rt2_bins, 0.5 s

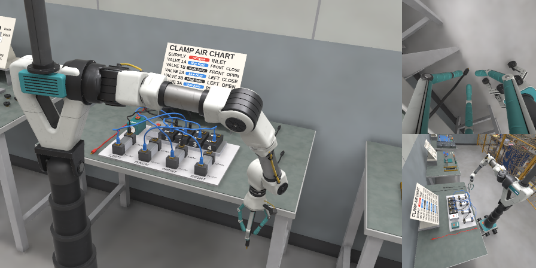R 133 -658 757, 5 4 -100, -38 92 2, 36, tips 0 -25 199, 21 12 199, -21 12 199. Base. Camera -1025 -635 1803, 86 14 -48, 18 -98 5

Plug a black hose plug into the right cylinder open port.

0 129 128 124 128 125 127 203 128 128 128 128 128 128 128 128 128 128 128 128
